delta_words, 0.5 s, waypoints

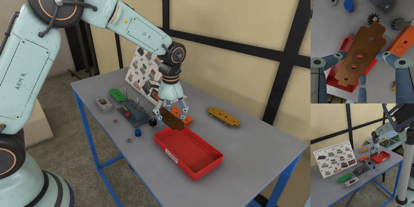R 40 453 628, -1 100 1, 83 1 56, 68, tips 0 -47 147, 34 20 147, -34 20 146. Base. Camera 568, -2 53 85, 100 4 0

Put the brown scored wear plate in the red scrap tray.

R right 67 down 46 near 76 tipaway 0 close 15t500512499i499492499m501492499 B500500500
